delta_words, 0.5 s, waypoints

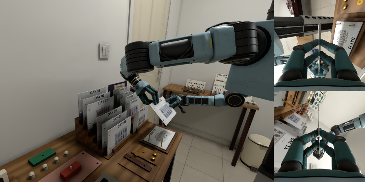R 206 273 713, -62 -12 -78, 53 -79 -31, 0, tips 19 -8 131, 19 7 132, -19 8 132, -19 -9 131. L 114 241 638, 70 57 -42, -49 82 30, 0, tips 19 5 130, 19 -6 131, -19 -6 131, -19 5 130. Base. Camera 454, 2 28 96, 100 -8 0

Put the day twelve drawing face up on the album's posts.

R right 0t500530478i500456459m500457462r500545461 L left 9 up 6 away 6 tipaway 0t500501500i500499500m500499500r500501500 B500500500
